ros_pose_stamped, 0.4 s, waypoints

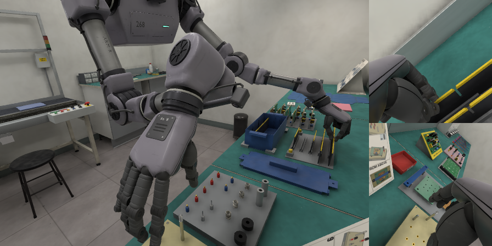R 466 -369 213, 0 0 -100, 11 -99 0, 96, tips 15 -12 123, 26 105 124, 5 106 125, -16 106 122, -40 102 103. L 667 366 68, 5 0 -100, -100 6 -5, 0, tips 15 -41 123, 21 -53 126, 5 -52 124, -12 -41 58, -27 -38 54. Base. Camera 621 -521 427, -59 72 -36, 79 62 -6
right_pose: {position: {x: 0.4662, y: -0.3690, z: 0.2128}, orientation: {x: 0.999, y: 0.054, z: 0.000, w: 0.001}}
right_gripper: {position: 0.0960}
right_thumb: {thumb_x: 0.0150, thumb_y: -0.0120, thumb_z: 0.1231}
right_index: {index_x: 0.0259, index_y: 0.1055, index_z: 0.1244}
right_middle: {middle_x: 0.0050, middle_y: 0.1063, middle_z: 0.1253}
right_ring: {ring_x: -0.0161, ring_y: 0.1062, ring_z: 0.1217}
right_little: {little_x: -0.0397, little_y: 0.1021, little_z: 0.1032}
left_pose: {position: {x: 0.6668, y: 0.3662, z: 0.0680}, orientation: {x: -0.684, y: 0.729, z: -0.018, w: 0.016}}
left_gripper: {position: 0.0000}
left_thumb: {thumb_x: 0.0148, thumb_y: -0.0406, thumb_z: 0.1234}
left_index: {index_x: 0.0209, index_y: -0.0526, index_z: 0.1257}
left_middle: {middle_x: 0.0050, middle_y: -0.0520, middle_z: 0.1244}
left_ring: {ring_x: -0.0116, ring_y: -0.0410, ring_z: 0.0581}
left_little: {little_x: -0.0272, little_y: -0.0378, little_z: 0.0537}
base: {forward: 0.0000, left: 0.0000, turn_left: 0.000}

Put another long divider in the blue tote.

right_pose: {position: {x: 0.4661, y: -0.3690, z: 0.2128}, orientation: {x: 0.999, y: 0.054, z: 0.000, w: 0.001}}
right_thumb: {thumb_x: 0.0150, thumb_y: -0.0119, thumb_z: 0.1231}
right_index: {index_x: 0.0259, index_y: 0.1054, index_z: 0.1244}
right_middle: {middle_x: 0.0050, middle_y: 0.1062, middle_z: 0.1253}
right_ring: {ring_x: -0.0161, ring_y: 0.1062, ring_z: 0.1218}
right_little: {little_x: -0.0397, little_y: 0.1020, little_z: 0.1032}
left_pose: {position: {x: 0.6668, y: 0.3662, z: 0.0906}, orientation: {x: -0.684, y: 0.729, z: -0.017, w: 0.016}}
left_thumb: {thumb_x: 0.0200, thumb_y: -0.0726, thumb_z: 0.1059}
left_index: {index_x: 0.0189, index_y: -0.0327, index_z: 0.1163}
left_middle: {middle_x: 0.0050, middle_y: -0.0370, middle_z: 0.1155}
left_ring: {ring_x: -0.0116, ring_y: -0.0421, ring_z: 0.0559}
left_little: {little_x: -0.0272, little_y: -0.0389, little_z: 0.0519}
